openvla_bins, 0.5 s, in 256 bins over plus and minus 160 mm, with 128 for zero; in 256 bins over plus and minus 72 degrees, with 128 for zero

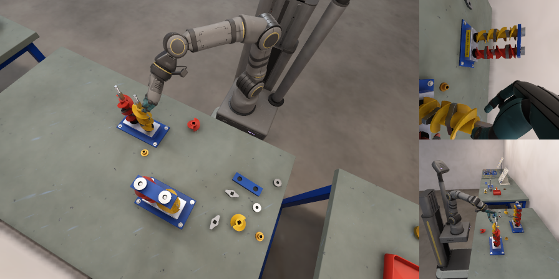R -219 -117 631, -68 30 67, -1 91 -42, 18, tips 13 18 104, 13 59 105, 6 37 53. Base. Camera 1502, 8 -42 -90

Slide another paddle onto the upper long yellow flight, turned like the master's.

186 177 100 125 156 138 83 128 127 128 128 130 128 127 127 134 128 128 128
